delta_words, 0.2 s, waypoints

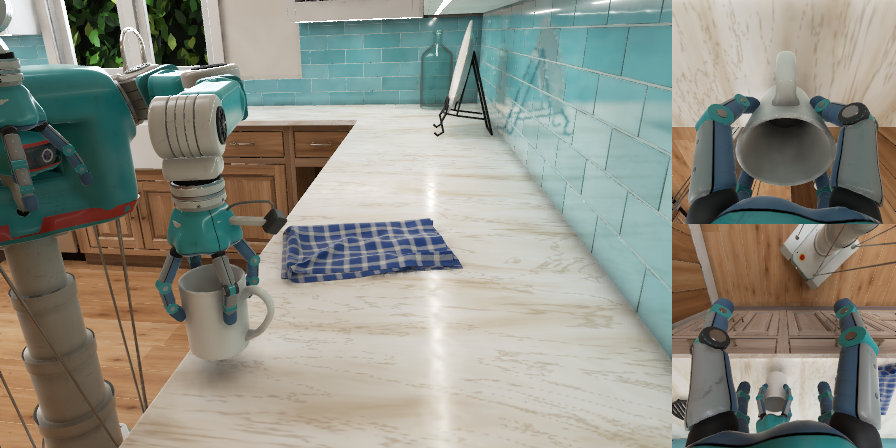R -402 168 600, 0 100 0, 81 0 58, 126, tips 0 -73 123, 72 0 123, 0 72 123, -72 0 123. L -161 301 535, 1 100 1, 58 0 -82, 72, tips 0 44 123, 42 0 123, 0 -40 123, -42 0 123. Camera 401, -1 36 93, 100 3 0

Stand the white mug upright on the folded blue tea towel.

R right 0 tipaway 0 L right 72 up 20 away 122 tipaway 0 close 14t500488498i474500493m500525493r526500493
